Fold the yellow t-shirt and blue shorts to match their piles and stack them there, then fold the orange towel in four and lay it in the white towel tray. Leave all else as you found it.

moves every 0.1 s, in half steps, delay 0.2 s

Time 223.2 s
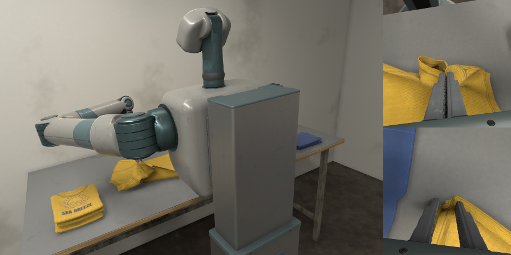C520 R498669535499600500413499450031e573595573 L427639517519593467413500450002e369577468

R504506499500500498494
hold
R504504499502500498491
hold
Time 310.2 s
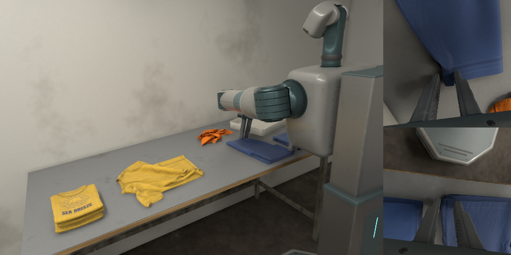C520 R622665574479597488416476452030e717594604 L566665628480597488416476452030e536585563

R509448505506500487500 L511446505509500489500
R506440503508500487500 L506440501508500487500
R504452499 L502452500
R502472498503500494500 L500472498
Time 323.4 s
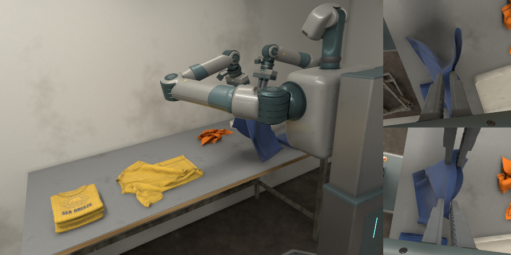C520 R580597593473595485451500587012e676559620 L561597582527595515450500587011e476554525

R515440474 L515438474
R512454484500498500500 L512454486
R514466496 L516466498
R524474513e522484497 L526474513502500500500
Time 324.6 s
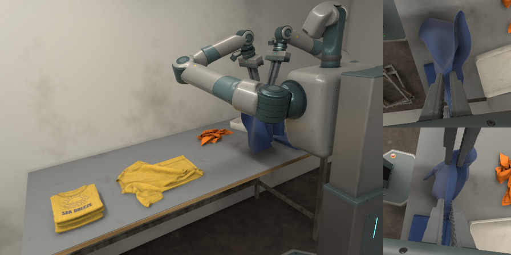C520 R599579600473595484449500586012e694553616 L580580589527595515450500586011e493541541

R569496547502500498500 L569496545
R562498542 L562496540
R558498536 L557498535
R553498533 L553498533
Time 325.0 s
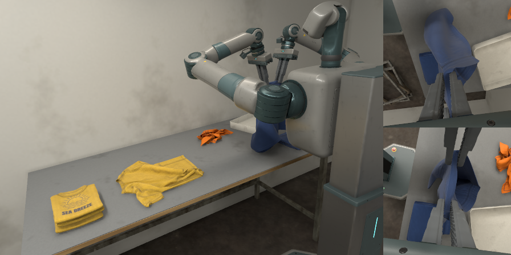C520 R612578609473595484449500586012e705554613 L592579598526595516449500586011e505538549

R551500531 L551500531
R549500530 L549500530
R546502528e534504485 L548502528
R544502526 L544502526
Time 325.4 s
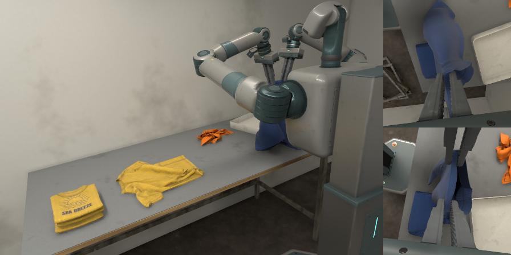C520 R621578615473595484449500586012e711556611 L602579605527595516449500586011e514538554

R542502525 L542502525
R539502521 L539502523
R537502519 L537504521
R533504518 L533504520
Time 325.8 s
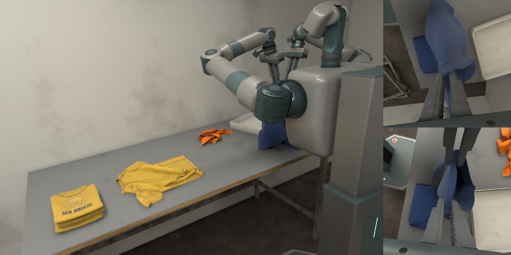C520 R628579620473595484449500586012e717557608 L609580610527595516449500586011e522538557

R530504516 L530504516
R528504514e521504489 L526502515
R524502511e519498489 L524502513
R515500506e513494492
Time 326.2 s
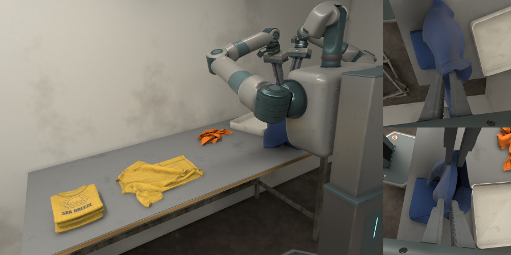C520 R634580624473595484449500586012e720558606 L615581614527595516449500586011e528538560

hold
hold
hold
hold
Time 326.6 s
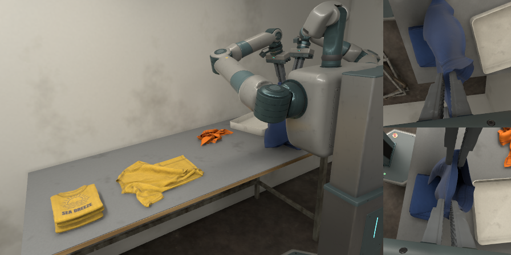C520 R637581625474595484449500586012e722557605 L618581615527595516449500586011e530539560

R500496498
hold
hold
hold
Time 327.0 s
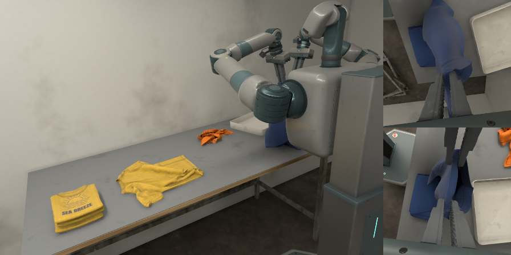C520 R637581625474595484449500586012e722557605 L617581615527595516449500586011e530539560

hold
hold
hold
hold
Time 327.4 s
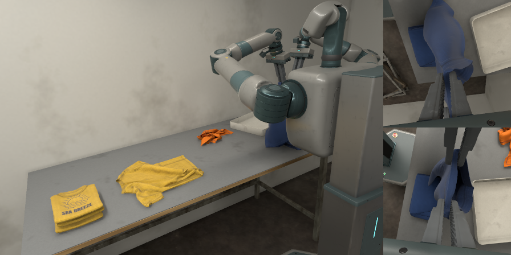C520 R637581626474595484449500586012e722557605 L618581615527595516449500586011e530539560

hold
hold
hold
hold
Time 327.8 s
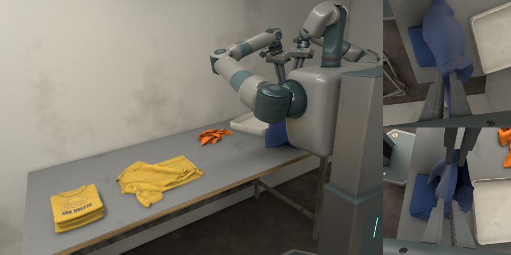C520 R637581626474595484449500586012e722557605 L618581615527595516449500586011e530539560

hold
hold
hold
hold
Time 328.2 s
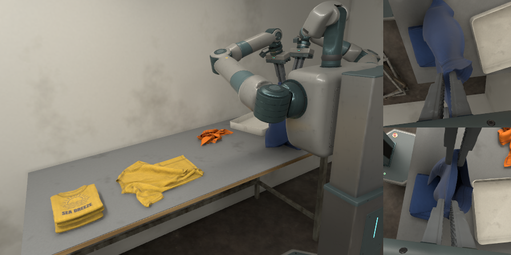C520 R637581626474595484449500586012e722557605 L617581615527595516449500586011e530539560

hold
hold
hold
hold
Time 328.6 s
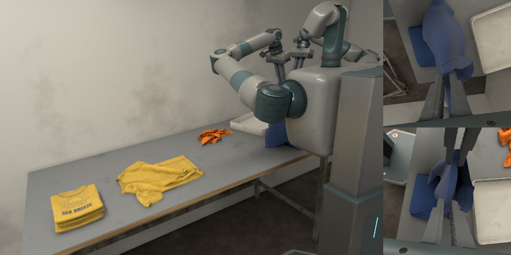C520 R637581626474595484449500586012e722557605 L617581615527595516449500586011e530539560

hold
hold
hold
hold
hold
